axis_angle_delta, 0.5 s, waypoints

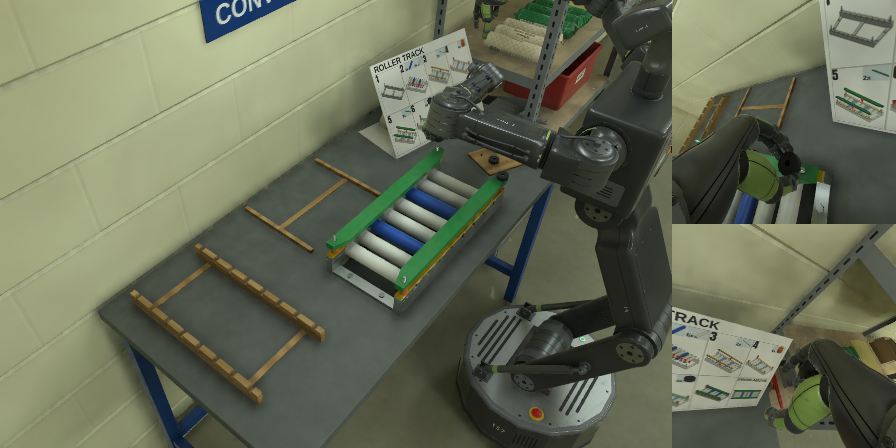R 564 -265 352, 0 0 -100, 77 -64 0, 34, tips 15 13 124, 15 81 126, 6 44 74, -10 40 66, -21 39 60. L 493 40 162, -1 0 -100, -77 -64 0, 25, tips 16 -26 124, 24 -66 125, 6 -65 125, -10 -43 56, -22 -42 51. Base. Camera -158 1306 1156, 45 -55 -70, -77 -63 0

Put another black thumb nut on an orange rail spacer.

right position: -0.1 -0.1 0.1; rotation: 0.64 -0.76 -0.14 0.1; gripper: 3.4; thumb: 0.0 0.0 0.0; index: 0.0 0.0 0.0; middle: 0.0 0.0 -0.1; ring: 0.0 0.0 -0.1; little: 0.0 0.0 0.0
left position: -0.2 0.0 -1.1; rotation: -0.30 -0.95 -0.04 1.1; gripper: 1.0; thumb: 0.2 -1.7 -0.5; index: -0.2 1.0 -0.3; middle: 0.0 0.6 -0.2; ring: 0.0 0.0 0.0; little: 0.1 0.1 0.0
base: 0.0 0.0 0.0
